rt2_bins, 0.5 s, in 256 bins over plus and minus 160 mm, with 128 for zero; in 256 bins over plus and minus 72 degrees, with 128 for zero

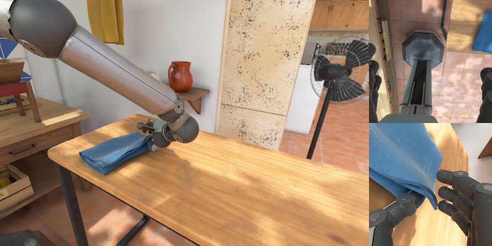R 512 -497 823, 33 82 -47, 55 24 80, 17, tips 0 -18 144, 23 16 146, 0 17 146, -23 16 147. L 482 -64 1307, 0 0 -100, 0 -100 0, 126, tips 0 76 145, 23 -74 147, 0 -74 147, -23 -74 147. Camera 18 -933 1154, 79 47 -39, 52 -86 2

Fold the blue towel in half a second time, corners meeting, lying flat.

0 131 110 129 120 129 126 197 128 129 128 128 129 128 128 127 129 128 128 128 128 128 128 128 128 128 0 128 128 128 128 128 128 128 128 128 128 128 128
